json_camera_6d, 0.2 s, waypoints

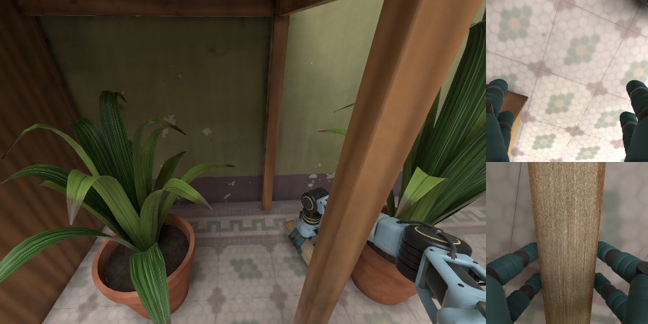R 230 306 776, 0 85 53, -94 18 -29, 47, tips 18 -31 130, 19 32 131, -19 32 131, -19 -31 131. L -399 365 290, 0 85 52, 39 48 -78, 112, tips 19 66 131, 19 -66 131, -19 -66 131, -19 66 131. Base. Head -23 32. Camera 729, 0 -85 -53
{"right": {"position": [0.230, 0.306, 0.776], "rotation": [0.341, 0.496, -0.799, -0.940, 0.180, -0.290], "gripper": 0.047, "thumb": [0.018, -0.031, 0.130], "index": [0.019, 0.032, 0.131], "middle": [-0.019, 0.032, 0.131], "ring": [-0.019, -0.031, 0.131]}, "left": {"position": [-0.399, 0.365, 0.290], "rotation": [0.920, -0.202, 0.335, 0.391, 0.482, -0.784], "gripper": 0.112, "thumb": [0.019, 0.066, 0.131], "index": [0.019, -0.066, 0.131], "middle": [-0.019, -0.066, 0.131], "ring": [-0.019, 0.066, 0.131]}, "base": [0.000, 0.000, 0.000], "head": [-0.398, 0.552]}

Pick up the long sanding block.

{"right": {"position": [0.230, 0.303, 0.774], "rotation": [0.341, 0.495, -0.800, -0.940, 0.178, -0.291], "gripper": 0.033, "thumb": [0.018, -0.009, 0.124], "index": [0.019, -0.002, 0.118], "middle": [-0.019, -0.002, 0.118], "ring": [-0.019, 0.003, 0.118]}, "left": {"position": [-0.400, 0.365, 0.290], "rotation": [0.920, -0.201, 0.335, 0.391, 0.482, -0.784], "gripper": 0.112, "thumb": [0.019, 0.066, 0.131], "index": [0.019, -0.066, 0.131], "middle": [-0.019, -0.066, 0.131], "ring": [-0.019, 0.066, 0.131]}, "base": [0.000, 0.000, 0.000], "head": [-0.395, 0.554]}
